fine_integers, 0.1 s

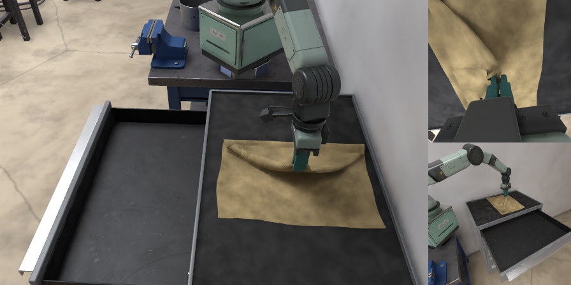R 545 -368 187, 0 0 -100, 71 -70 0, 8. Camera 885 -938 850, -55 48 -68, 67 75 0
54482,-36838,18750,-28968,-12148,-38,757

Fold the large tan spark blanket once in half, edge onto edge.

55939,-38144,17947,-29275,-12278,-369,574
